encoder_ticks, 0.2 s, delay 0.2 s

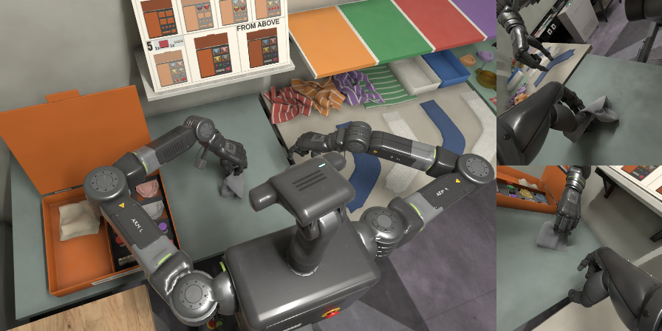R joints 85 83 -82 134 -94 46 -166, 368 -211 937, -1 17 -98, 76 64 11, 28, tips 15 17 124, 15 76 126, 6 43 74, -10 40 66, -22 40 59. L joints 96 27 -98 92 123 -61 -61, 422 0 895, 0 0 -100, 43 90 0, 0, tips 16 -41 123, 21 -56 125, 4 -56 125, -13 -51 122, -28 -52 109. Torso joints 249. Base. Camera -114 215 1901, 46 -23 -86, -34 -94 7
3010,2988,1119,3573,978,2571,163,28,15,17,124,15,76,126,6,43,74,-10,40,66,-22,40,59,3137,2351,933,3095,3442,1356,1358,0,16,-41,123,21,-56,125,4,-56,125,-13,-51,122,-28,-52,109,249,0,0,2048

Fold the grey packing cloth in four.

3009,2988,1119,3573,979,2571,161,28,15,17,124,15,76,125,6,44,74,-10,40,66,-21,40,59,3137,2341,934,3092,3440,1359,1365,0,17,-55,117,21,-47,122,5,-51,123,-13,-51,122,-28,-52,109,249,0,0,2048
